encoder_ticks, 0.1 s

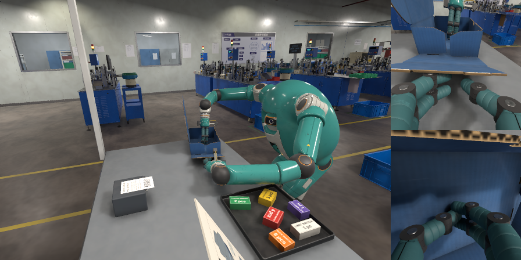R joints 94 63 -65 108 86 -65 -18, 520 -80 818, 13 38 -92, 7 92 39, 0, tips 0 -1 142, 12 2 144, -12 2 145. L joints 58 56 -22 69 133 -86 1, 535 202 833, -11 -95 -27, -99 12 0, 12, tips 0 15 145, 12 -14 146, -12 -14 147. Torso joints 378. Base. Camera 752 1057 1304, -15 -93 -33, -99 17 -3
3113,2760,1309,3282,3027,1305,1838,0,0,-1,142,12,2,144,-12,2,145,2712,2687,1795,2838,3564,1072,2059,12,0,15,145,12,-14,146,-12,-14,147,378,0,0,2048

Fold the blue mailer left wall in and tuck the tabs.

3105,2758,1305,3283,3017,1311,1840,0,0,16,132,12,-13,136,-12,-13,137,2713,2686,1795,2836,3564,1072,2059,12,0,15,145,12,-13,146,-12,-14,147,378,0,0,2048
